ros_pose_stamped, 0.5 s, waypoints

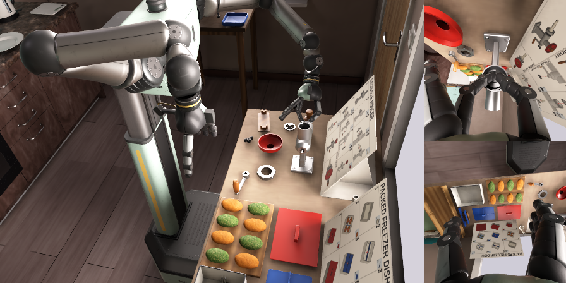R 310 -453 475, 0 0 -100, 0 100 0, 126, tips 0 -75 145, 23 74 147, 0 74 147, -23 74 147. L 542 81 152, 0 -70 -71, 100 0 0, 0, tips 0 9 145, 23 -98 133, 0 -5 146, -23 -97 134. Base. Camera 619 -1113 1154, -28 69 -67, 96 27 -11
right_pose: {position: {x: 0.3100, y: -0.4530, z: 0.4748}, orientation: {x: 0.000, y: -1.000, z: -0.001, w: 0.001}}
right_gripper: {position: 0.1261}
right_thumb: {thumb_x: 0.0000, thumb_y: -0.0753, thumb_z: 0.1451}
right_index: {index_x: 0.0230, index_y: 0.0736, index_z: 0.1467}
right_middle: {middle_x: 0.0000, middle_y: 0.0736, middle_z: 0.1467}
right_ring: {ring_x: -0.0230, ring_y: 0.0736, ring_z: 0.1467}
left_pose: {position: {x: 0.5425, y: 0.0814, z: 0.1519}, orientation: {x: 0.654, y: 0.655, z: -0.269, w: 0.268}}
left_gripper: {position: 0.0000}
left_thumb: {thumb_x: 0.0000, thumb_y: 0.0089, thumb_z: 0.1449}
left_index: {index_x: 0.0230, index_y: -0.0976, index_z: 0.1333}
left_middle: {middle_x: 0.0000, middle_y: -0.0047, middle_z: 0.1464}
left_ring: {ring_x: -0.0230, ring_y: -0.0972, ring_z: 0.1337}
base: {forward: 0.0000, left: 0.0000, turn_left: 0.000}

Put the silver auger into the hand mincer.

left_pose: {position: {x: 0.5426, y: 0.0683, z: 0.1522}, orientation: {x: 0.654, y: 0.655, z: -0.269, w: 0.268}}
left_gripper: {position: 0.0001}
left_thumb: {thumb_x: 0.0000, thumb_y: 0.0054, thumb_z: 0.1434}
left_index: {index_x: 0.0230, index_y: -0.0905, index_z: 0.1379}
left_middle: {middle_x: 0.0000, middle_y: 0.0012, middle_z: 0.1438}
left_ring: {ring_x: -0.0230, ring_y: -0.0949, ring_z: 0.1356}
